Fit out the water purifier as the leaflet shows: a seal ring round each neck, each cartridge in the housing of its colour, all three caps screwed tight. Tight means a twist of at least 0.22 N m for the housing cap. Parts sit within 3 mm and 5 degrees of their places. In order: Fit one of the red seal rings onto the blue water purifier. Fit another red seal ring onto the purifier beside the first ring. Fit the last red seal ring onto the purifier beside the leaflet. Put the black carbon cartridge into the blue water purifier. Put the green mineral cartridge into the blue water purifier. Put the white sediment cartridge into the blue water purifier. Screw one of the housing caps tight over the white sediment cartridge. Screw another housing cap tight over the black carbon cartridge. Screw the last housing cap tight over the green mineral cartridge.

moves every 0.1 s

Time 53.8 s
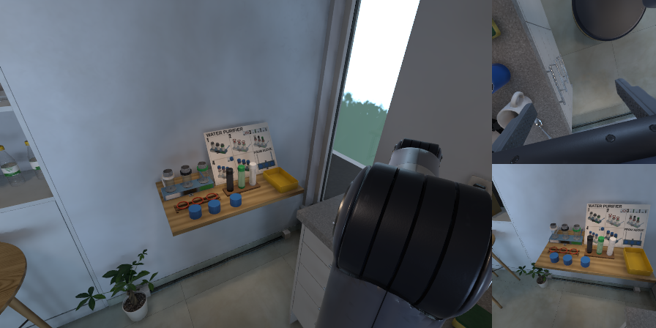C529 R579613350500600500410500456110e530537283 E474528

hold
B502500500
B508498500
B515497500
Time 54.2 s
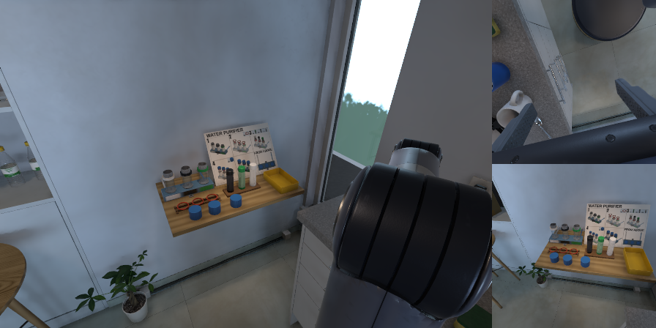C529 R579613350500600500410500456110e530537284 E474528

B523495500
R499500501 B530494500
B537493500
B543492500
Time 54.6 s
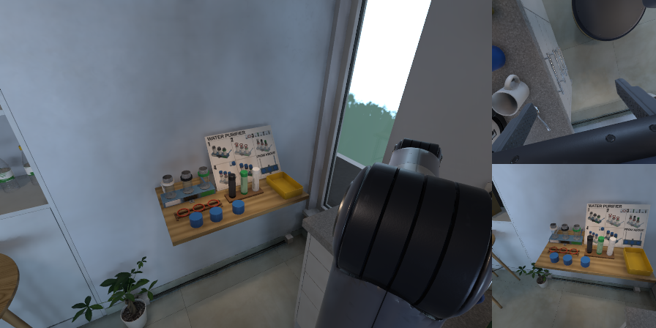C528 R584608354500600500411500455110e535532288 E474528

B549490501
B555489501
B559488500
B562487500
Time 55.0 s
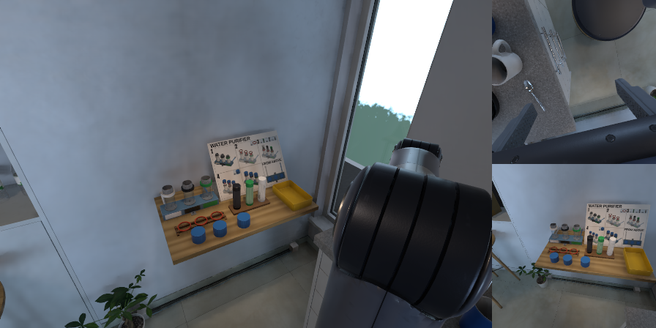C529 R579611358500600500410500456110e530535288 E474528

B566486500
B569486500
B569486500
B568487501
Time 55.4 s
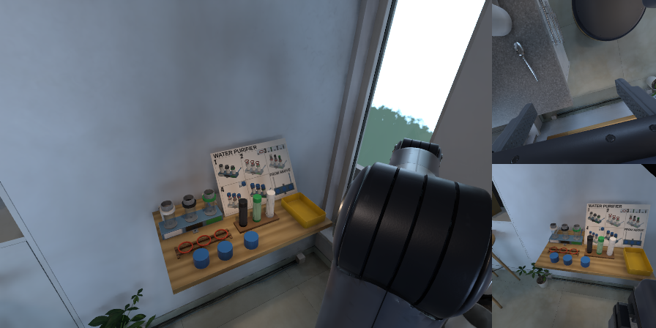C528 R581611354500600500410500456110e532535284 E474528

B568487501
B567487500
B565486500
B562487500
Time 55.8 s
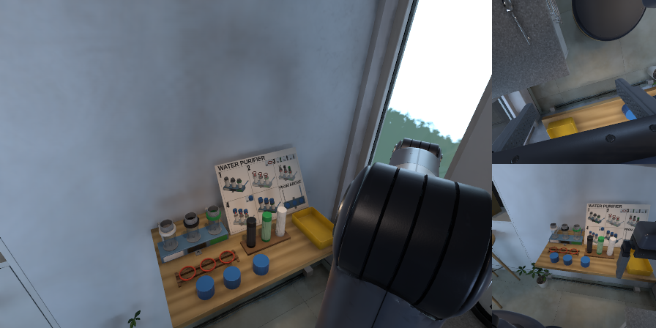C528 R583613355500600500410500456110e535537285 E474528

B558488500
B553490500
B547491501
B542492501
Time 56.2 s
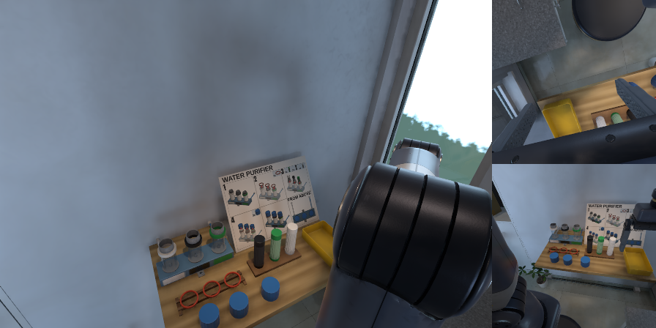C530 R576617351500600500410500456110e527541283 E474528

B536492500
B528494500
B521496500
B514497500
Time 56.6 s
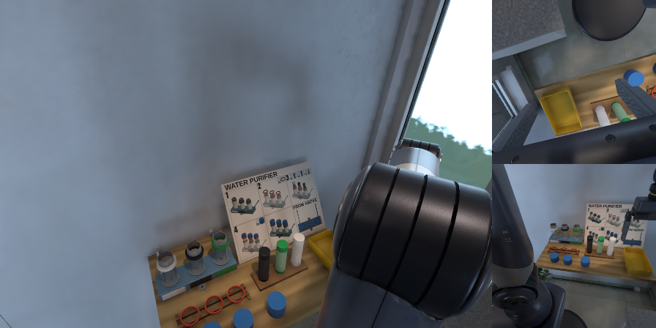C528 R583610352500600500410500456110e534534286 E474528

B507499500
hold
hold
hold
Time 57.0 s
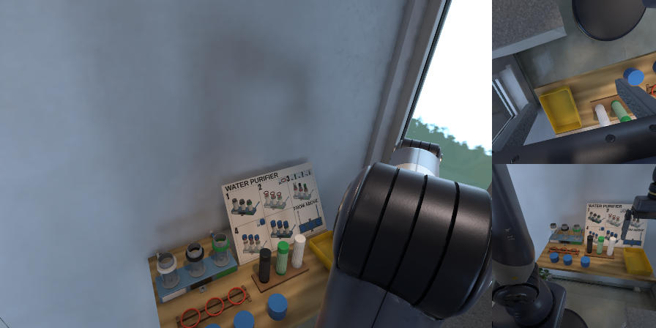C528 R583611353500600500410500455110e534535287 E474528

hold
E500501
E506514
E517540
E529566
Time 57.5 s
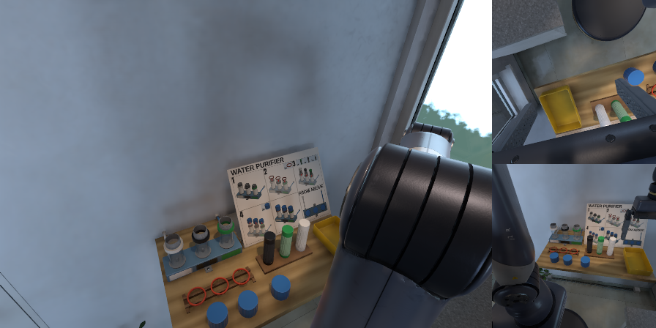C532 R582610352500600500409500458110e532534287 E476534

E534578
E529568
hold
hold
